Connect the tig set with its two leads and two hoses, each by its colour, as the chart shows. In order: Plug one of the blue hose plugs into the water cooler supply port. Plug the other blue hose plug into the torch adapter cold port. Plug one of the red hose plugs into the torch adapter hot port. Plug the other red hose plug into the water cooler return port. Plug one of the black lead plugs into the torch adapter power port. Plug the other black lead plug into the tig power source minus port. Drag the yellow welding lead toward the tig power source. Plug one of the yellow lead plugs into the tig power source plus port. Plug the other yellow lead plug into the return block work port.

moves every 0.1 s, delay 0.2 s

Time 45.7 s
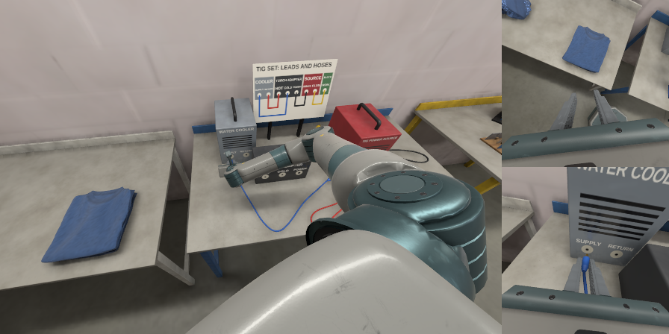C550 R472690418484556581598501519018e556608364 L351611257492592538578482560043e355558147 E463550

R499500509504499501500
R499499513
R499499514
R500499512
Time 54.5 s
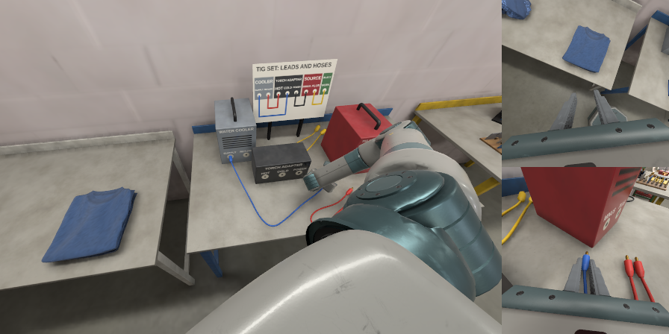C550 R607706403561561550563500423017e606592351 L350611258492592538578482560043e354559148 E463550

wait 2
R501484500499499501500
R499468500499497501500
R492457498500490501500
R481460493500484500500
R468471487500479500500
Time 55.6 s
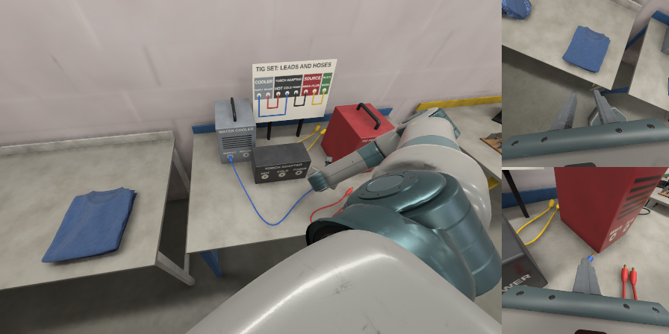C550 R593691398544563564582500443000e614581348 L350611258492592538578482560043e354559148 E463550

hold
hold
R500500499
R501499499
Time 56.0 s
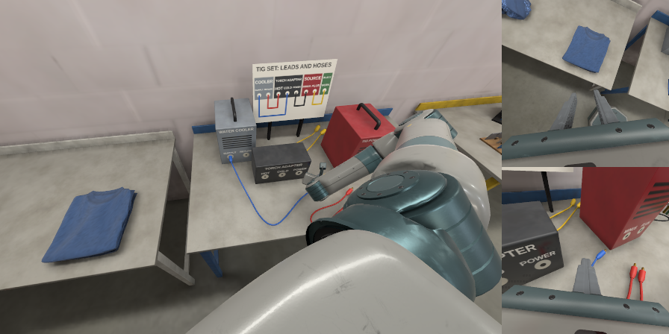C550 R585691395536562570589500454000e613582349 L350611258492592538578482560043e354559148 E463550

R507494501500502500500
R518485503500506500500
R530483508500510500500
R539487513500514500538
R538499515501514500500
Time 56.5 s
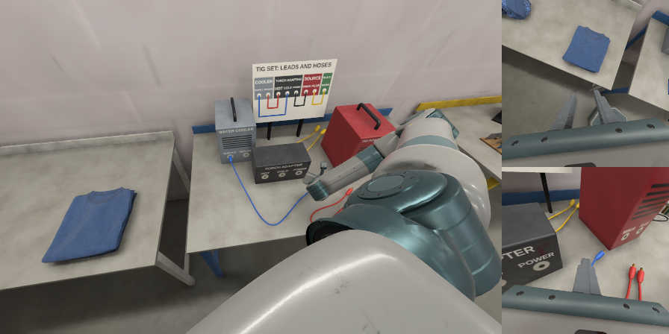C550 R588688395539562568587500451000e615579348 L350611258492592538578482560043e354559148 E463550

R531511515501512500500
R520516511500508500500
R510512506500505500500
R504505502
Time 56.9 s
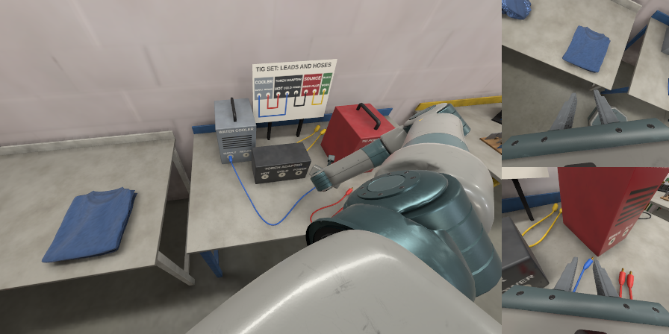C550 R599689400548562562579500439038e615578348 L350611258492592538578482560043e354559148 E463550

hold
R501499499
hold
hold
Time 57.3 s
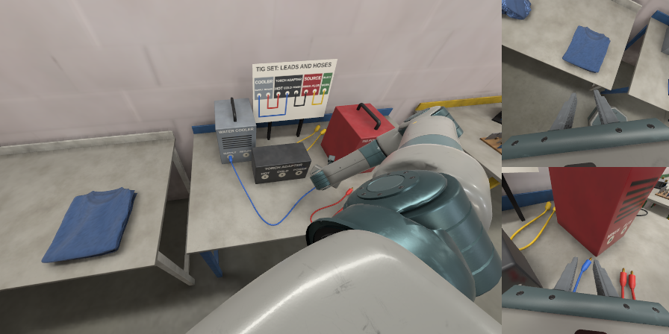C550 R601691401550562561577500436038e615579348 L350611258492592538578482560043e354559148 E463550

R501502501500500500508
R506511505
R511521509499501500500
R514529511499502500500
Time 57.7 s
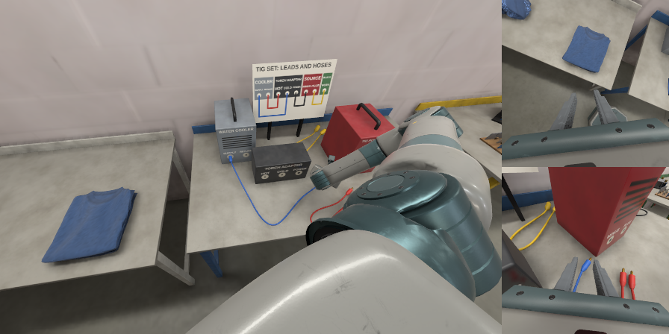C550 R601691402550562561577500436046e614580348 L350611258492592538578482560043e354559148 E463550

R514532511
R510530507
R506525504
R503516501
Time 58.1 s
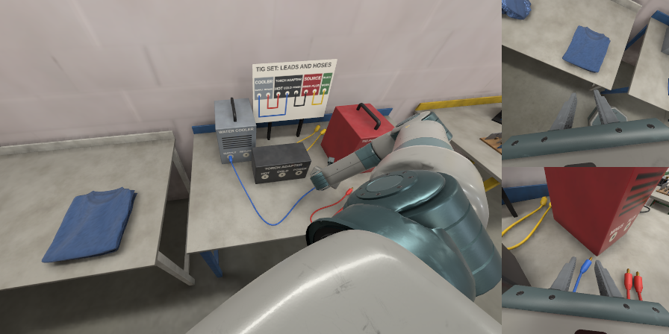C550 R606701405551562559576499435046e610586349 L350611258492592538578482560043e354559148 E463550

hold
hold
R500501499500500501460
R500501499500500500460
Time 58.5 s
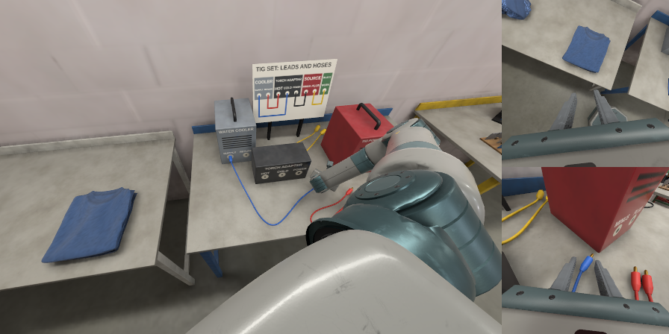C550 R607706406551562559576500435046e609589349 L350611258492592538578482560043e354559148 E463550

R501501499499500500461
hold
hold
hold
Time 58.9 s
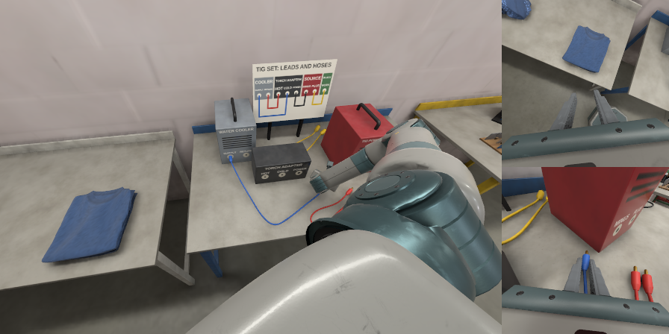C550 R606706406551562559576500435018e609589349 L350611258492592538578482560043e354559148 E463550

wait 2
R501483500
R499467499500498500500
R489457495500492501500
R475460488500485501500
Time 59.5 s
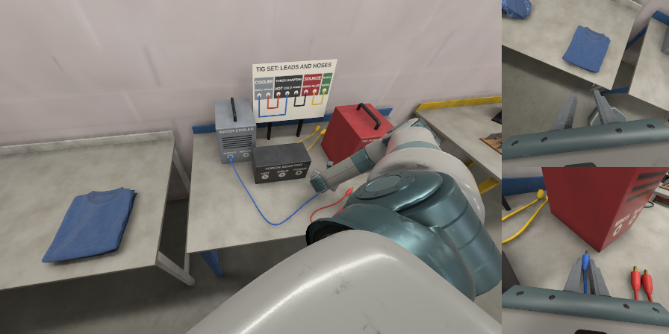C550 R606704406551563559576499435018e611586349 L350611258492592538578482560043e354559148 E463550

R459471481499480501500
R447482475499478501500
R439492472499477501500e498500502
R436497470499477501500
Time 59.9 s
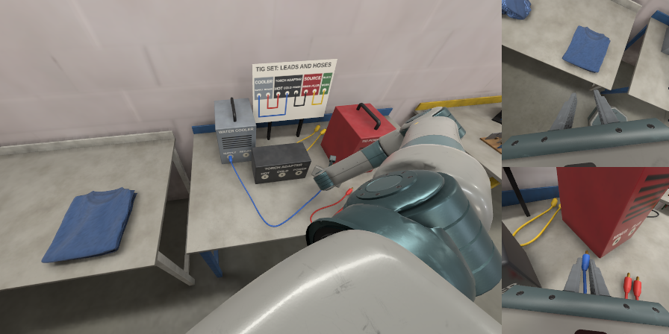C550 R598692402540564566586500448018e616578347 L350611258492592538578482560043e354559148 E463550

R435499469499477501500
R435500468499478501500
R435500468499478500500
R435500470499477500500
